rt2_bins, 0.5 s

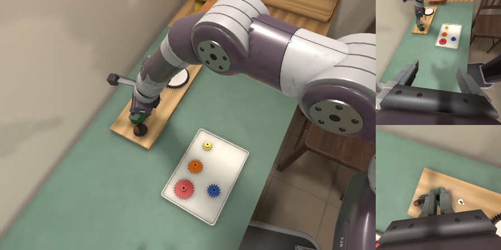R 619 -363 879, 44 11 -89, 24 -97 1, 14. L 430 122 1087, 7 -73 -68, -95 16 -27, 94. Base. Camera 349 -54 1542, 13 -41 -90, -98 -22 -5

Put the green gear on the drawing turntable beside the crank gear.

0 128 127 131 128 129 106 254 128 128 128 128 128 128 0 128 128 128
